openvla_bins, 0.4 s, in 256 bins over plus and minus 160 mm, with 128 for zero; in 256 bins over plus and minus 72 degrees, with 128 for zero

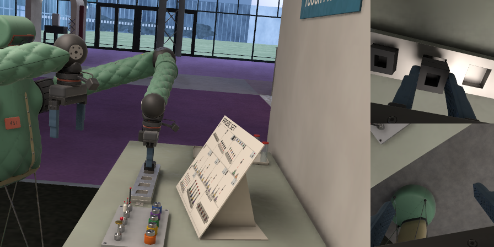R -314 15 1290, -8 98 19, -34 15 -93, 110. L -129 140 1749, -8 98 19, -2 19 -98, 35. Base. Camera 1375, 8 -98 -19

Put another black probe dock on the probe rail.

128 128 128 128 128 128 255 127 136 129 128 128 128 59 128 128 128
